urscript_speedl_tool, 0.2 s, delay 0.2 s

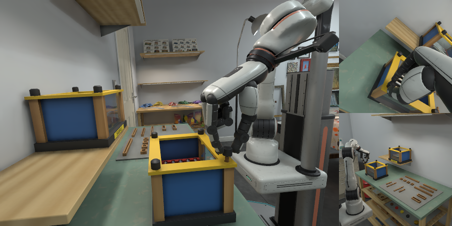R 125 149 368, -2 100 1, -100 -2 -7, 6, tips 22 46 177, 22 84 178, 10 64 89, -14 61 79, -31 59 72. Base. Camera 342, -1 18 98, 100 5 0

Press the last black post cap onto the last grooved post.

speedl(in_tool([0.000, 0.001, 0.006, 0.00, 0.00, 0.00]), a=5)
rq_move(255)
set_thumb([0.000, 0.000, 0.000])
set_index([0.000, 0.000, 0.000])
set_middle([0.000, 0.000, 0.000])
set_ring([0.000, 0.000, 0.000])
set_little([0.000, 0.000, 0.000])
set_base([0.000, 0.000, 0.00])
